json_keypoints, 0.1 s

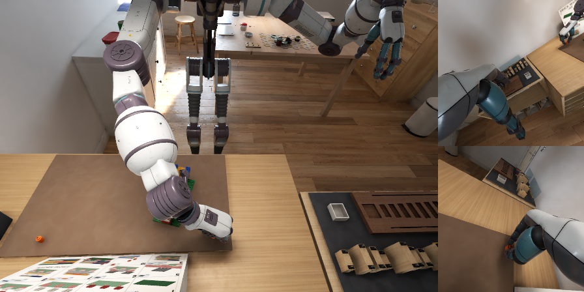R 900 -10 57, 0 -1 -100, 27 96 -1, 2, tips 22 41 153, 24 73 155, 9 54 83. L 455 545 412, 0 0 -100, -100 0 0, 119, tips 21 13 152, 30 -130 154, 6 -130 154. Base. Camera 1140 -51 748, -66 9 -74, 6 100 6
{"right": {"points": [899.9, -8.8, 177.2, 896.9, -20.8, 57.3, 903.0, 0.7, 57.1], "thumb": [21.6, 40.7, 153.3], "index": [24.2, 72.7, 155.1], "middle": [8.8, 54.1, 83.4]}, "left": {"points": [454.9, 545.3, 531.9, 385.5, 545.1, 411.8, 524.5, 544.9, 411.9], "thumb": [21.4, 13.5, 151.9], "index": [29.9, -129.6, 153.6], "middle": [5.7, -130.1, 154.5]}, "base": [0.0, 0.0, 0.000]}

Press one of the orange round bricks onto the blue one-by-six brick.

{"right": {"points": [868.8, -21.4, 198.8, 866.0, -31.9, 78.8, 871.5, -12.6, 78.7], "thumb": [22.4, 45.6, 152.2], "index": [24.9, 67.5, 153.8], "middle": [8.8, 54.6, 82.5]}, "left": {"points": [454.5, 544.4, 532.3, 385.0, 544.4, 412.2, 524.0, 544.3, 412.3]}}
